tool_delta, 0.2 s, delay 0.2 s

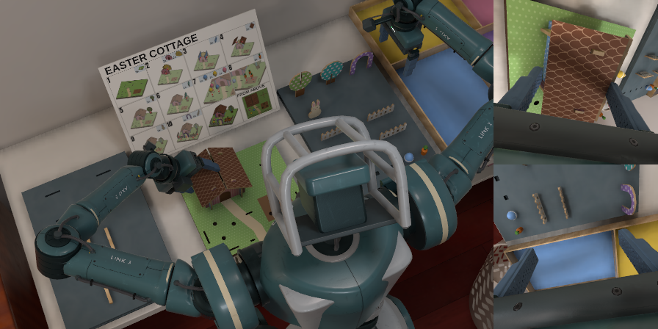R 309 1368 1032, 0 100 0, -41 0 91, 106. L -172 1512 774, 52 82 24, 74 -58 34, 83. Base. Camera 1614, -4 88 47, 100 4 0

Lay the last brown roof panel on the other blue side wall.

R569547516500500500442 L501495461503500500507 B500500500
